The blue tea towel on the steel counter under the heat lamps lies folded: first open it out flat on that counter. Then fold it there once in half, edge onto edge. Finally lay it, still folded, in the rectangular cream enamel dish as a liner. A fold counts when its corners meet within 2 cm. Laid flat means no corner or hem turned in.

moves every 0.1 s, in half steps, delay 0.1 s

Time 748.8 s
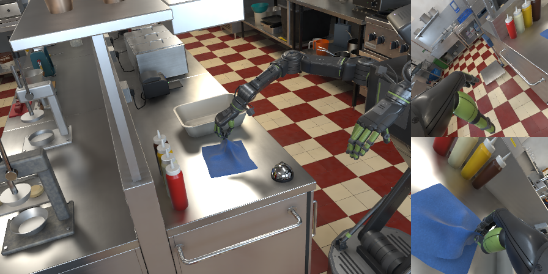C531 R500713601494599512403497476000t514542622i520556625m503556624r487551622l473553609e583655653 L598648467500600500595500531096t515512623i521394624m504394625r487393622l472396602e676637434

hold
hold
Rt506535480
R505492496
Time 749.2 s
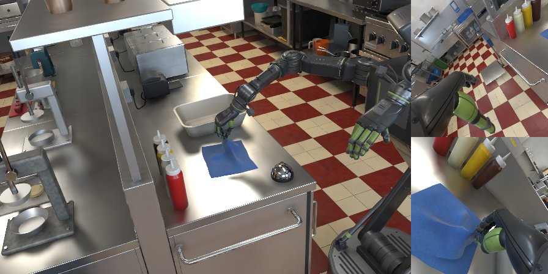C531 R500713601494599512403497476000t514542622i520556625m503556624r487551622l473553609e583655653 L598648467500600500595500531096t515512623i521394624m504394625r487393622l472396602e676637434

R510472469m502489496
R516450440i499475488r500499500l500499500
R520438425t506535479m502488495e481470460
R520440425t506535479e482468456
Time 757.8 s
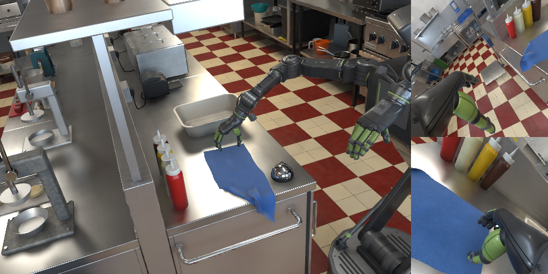C531 R503722592498600499402498479070t515504624i521589626m504589625r487590621l473589609e582660652 L598648467500600500595500531096t515512623i521394624m504394625r487393622l472396602e676637434

R501526502
R503520501
hold
R502500499
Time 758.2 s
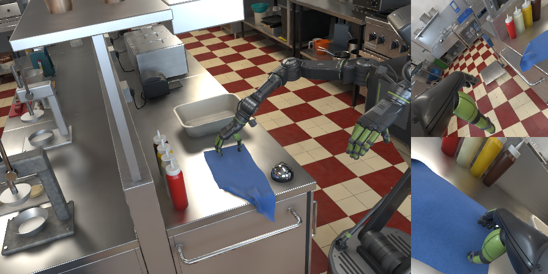C531 R503728592498600499402498479070t514504624i521589626m504589625r487590621l473589609e582663652 L598648467500600500595500531096t515512623i521394624m504394625r487393622l472396602e676637434

hold
hold
R504500485
R509502467500498500500t501501501
R512502455500496500500
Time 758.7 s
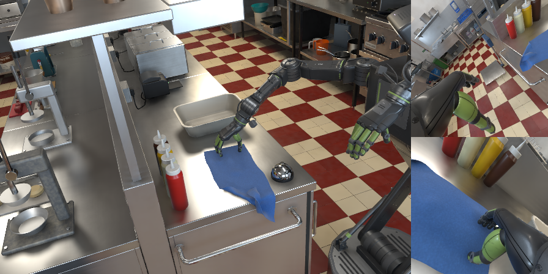C531 R504728590498600499402498479070t514504624i521589626m504589625r487590621l473589609e581663651 L598648467500600500595500531096t515512623i521394624m504394625r487393622l472396602e676637434

R510502451500496500500t502501501
R511502448501496502500t503502500e487498471
R513502452501496502500e487496471
R513502452500496500500
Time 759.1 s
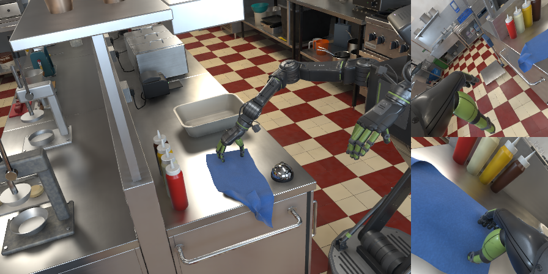C531 R506728580498600500403498476070t514504625i521589626m504589625r487590621l473589609e579663646 L598649467500600500595500531096t515512623i521394624m504394625r487393622l472396602e676637434

R512502450498496501500
R510502451498496501500t502501500
R511502453501496502500
R512502450501496502500
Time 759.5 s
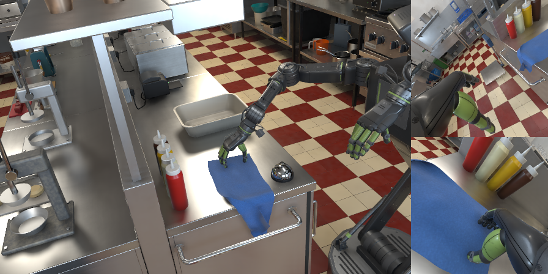C531 R508728569499600499404499472069t515504624i521589626m504589625r487590621l473589609e576664640 L598648467500600500595500531096t515512623i521394624m504394625r487393622l472396602e676637434

R511502453
R507502472
R505502491
hold
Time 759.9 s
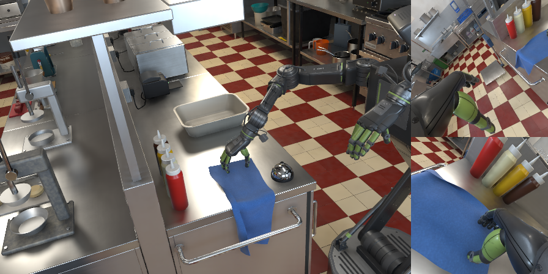C531 R509728561498600500404498471069t515505624i521589626m504589625r487590621l473589609e574664633 L598649467500600500595500531096t515512623i521394624m504394625r487393622l472396602e676637434

hold
hold
hold
hold
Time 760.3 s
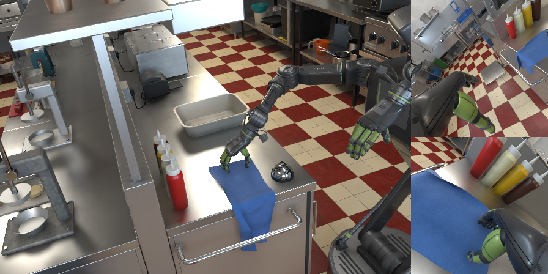C531 R509728561498600500404498471069t515505624i521589626m504589625r487590621l473589609e574664633 L598648467500600500595500531096t515512623i521394624m504394625r487393622l472396602e676637434

Rt501500500
hold
hold
hold
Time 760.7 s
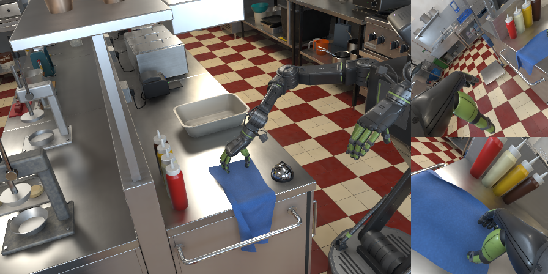C531 R509728561498600500404498471069t515505624i521589626m504589625r487590621l473589609e574664633 L598649467500600500595500531096t515512623i521394624m504394625r487393622l472396602e676637434

hold
hold
hold
hold
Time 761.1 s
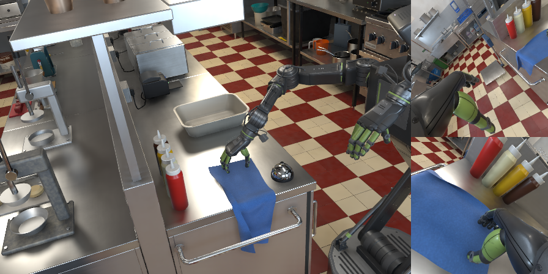C531 R509728561498600500404498471069t515505624i521589626m504589625r487590621l473589609e574664633 L598649467500600500595500531096t515512623i521394624m504394625r487393622l472396602e676637434

hold
hold
hold
Rt501500501
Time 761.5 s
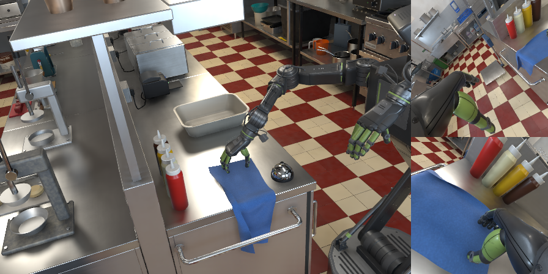C531 R509728561498600500404498471069t515505624i521589626m504589625r487590621l473589609e574664633 L598649467500600500595500531096t515512623i521394624m504394625r487393622l472396602e676637434

hold
hold
hold
R496504524500498500500t500499500
R489504547e509496529
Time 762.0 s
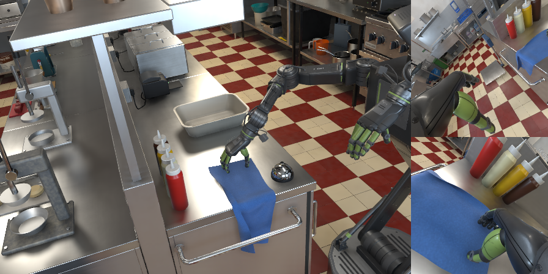C531 R509728561498600500404498471069t515505625i521589626m504589625r487590621l473589609e574664633 L598649467500600500595500531096t515512623i521394624m504394625r487393622l472396602e676637434

R486504560t499499499e512496534
R485502562t498500499e511498533
R484502560498498501500
R485502558t497501500
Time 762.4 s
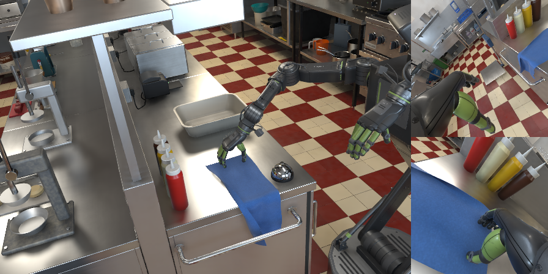C531 R506728573499600499405499470071t517503624i521589626m504589625r487590621l473590609e576663640 L598649467500600500595500531096t515512623i521394624m504394625r487393622l472396602e676636434

R485502558501498502500
R485502558
R485502558500498500500
R485502558500498500500t498501500
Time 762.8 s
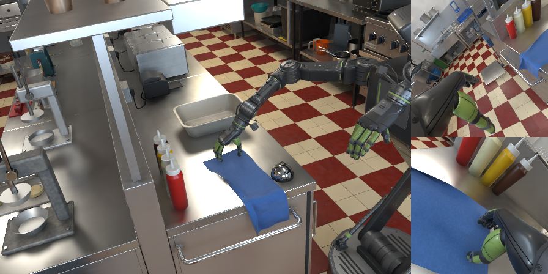C531 R502728584499600499405498469070t515504624i521589626m504589625r487590621l473590609e579664646 L598649467500600500595500531096t515512623i521394624m504394625r487393622l472396602e676637434

R486502560t498501500
R486502560
R485502558e510496517
R487502557t498502500
